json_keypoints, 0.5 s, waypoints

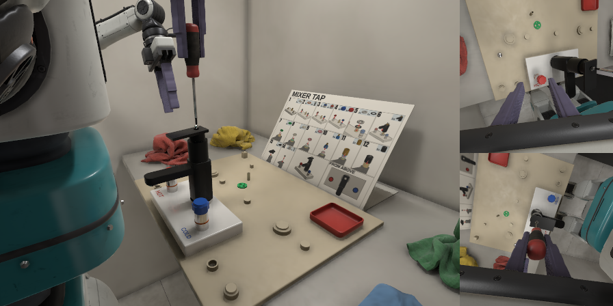R 333 99 397, 0 0 -100, -99 -14 0, 29. L 333 267 261, 0 -34 -94, 0 -94 34, 50. Base. Camera 117 -397 382, 49 79 -36, 85 -53 -2
{"right": {"points": [333.3, 98.6, 517.0, 356.9, 102.5, 397.0, 308.7, 95.9, 397.1]}, "left": {"points": [332.5, 307.6, 373.6, 332.7, 233.8, 272.7, 332.9, 299.6, 248.8]}, "base": [0.0, 0.0, 0.000]}

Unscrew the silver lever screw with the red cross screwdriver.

{"right": {"points": [332.1, 97.5, 518.1, 340.0, 91.6, 398.1, 325.2, 105.5, 398.1]}, "left": {"points": [332.1, 307.7, 373.5, 332.3, 233.9, 272.6, 332.6, 299.7, 248.7]}, "base": [-0.2, 0.0, 0.000]}
